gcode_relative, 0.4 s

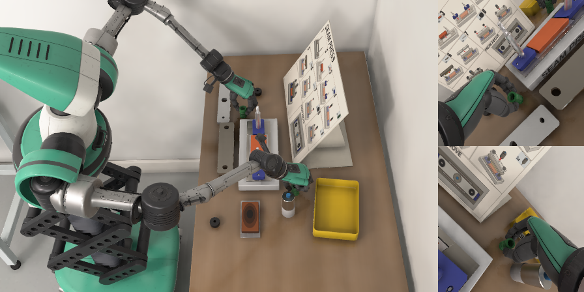R 699 -33 836, 0 0 -100, 97 26 0, 20, tips 15 28 125, 24 63 126, 6 63 126, -10 41 66, -22 39 60. L 530 297 834, 0 0 -100, -97 26 0, 20, tips 14 -28 125, 24 -63 126, 7 -62 125, -10 -41 66, -22 -39 60. Base. Camera 627 -962 2227, -10 61 -78, 99 5 -9

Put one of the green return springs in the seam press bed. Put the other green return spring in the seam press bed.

T1 G91 G1 X-7.4 Y4.0 Z25.8 A-0.1 B0.1 C0.7 S1.9
T1 M100 (thumb) 1.9 15.5 -6.6
T1 M100 (index) -1.6 -8.3 -2.9
T1 M100 (middle) 0.0 -8.0 -3.7
T1 M100 (ring) 0.1 -0.1 -5.0
T1 M100 (little) 1.0 0.0 -4.0
T2 G91 G1 X3.3 Y-5.2 Z25.0 A0.0 B0.0 C-0.2 S2.3
T2 M100 (thumb) 2.1 -14.4 -4.4
T2 M100 (index) -1.2 7.4 -2.7
T2 M100 (middle) -0.6 5.9 -2.0
T2 M100 (ring) 0.0 0.1 -4.3
T2 M100 (little) 0.8 -0.4 -3.6
